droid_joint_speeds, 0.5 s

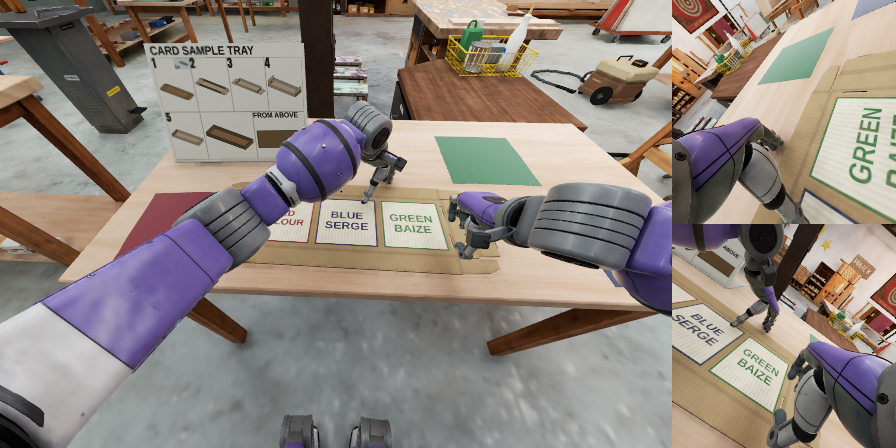R joints 90 73 -74 142 36 -74 73, 436 -215 916, 9 0 -100, 100 -1 9, 29, tips 16 16 107, 16 77 107, 6 44 74, -10 40 66. L joints 89 -1 -55 62 37 -72 11, 621 -88 860, -5 11 -99, -80 59 10, 96, tips 15 12 123, 21 -106 124, 4 -106 125, -13 -107 122. Torso joints 400. Base. Camera 172 3 1273, 62 3 -79, 4 -100 0

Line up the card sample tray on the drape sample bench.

[0.00, 0.00, 0.00, 0.00, 0.00, 0.00, 0.00, 0.70, 0.000, 0.000, 0.000, 0.000, 0.000, 0.000, 0.000, 0.000, 0.000, 0.000, 0.000, 0.000, -0.07, 0.06, -0.01, 0.21, 0.00, -0.08, 0.04, 0.00, 0.000, 0.000, 0.000, 0.000, 0.000, 0.000, 0.000, 0.000, 0.000, 0.000, 0.000, 0.000, 0.000, 0.000, 0.000, 0.000]
